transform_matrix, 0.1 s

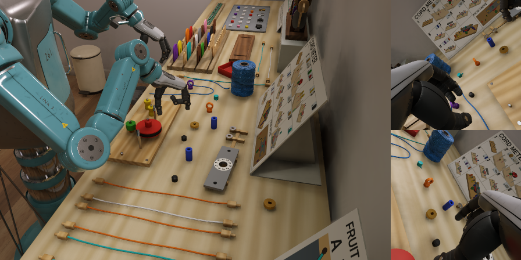R 456 -74 113, 0 0 -100, 99 14 0, 49, tips 15 3 124, 15 90 125, 6 44 74. L 425 188 163, 0 -1 -100, -96 29 0, 32, tips 15 -23 124, 22 -70 125, 4 -71 125. Base. Camera 376 -909 643, 14 79 -59, 98 -18 -1
right matrix: -0.136 0.991 0.001 0.456 0.991 0.136 -0.003 -0.074 -0.003 0.000 -1.000 0.113; gripper: 0.049; thumb: 0.015 0.003 0.124; index: 0.015 0.090 0.125; middle: 0.006 0.044 0.074
left matrix: -0.295 -0.956 0.003 0.425 -0.956 0.295 -0.006 0.188 0.005 -0.004 -1.000 0.163; gripper: 0.032; thumb: 0.015 -0.023 0.124; index: 0.022 -0.070 0.125; middle: 0.004 -0.071 0.125
base: 0.000 0.000 0.000

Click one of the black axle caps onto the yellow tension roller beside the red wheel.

right matrix: -0.171 0.985 0.001 0.466 0.985 0.171 -0.003 -0.080 -0.003 0.000 -1.000 0.097; gripper: 0.032; thumb: 0.015 0.016 0.124; index: 0.015 0.078 0.125
left matrix: -0.295 -0.956 0.002 0.425 -0.956 0.295 -0.006 0.188 0.005 -0.004 -1.000 0.163
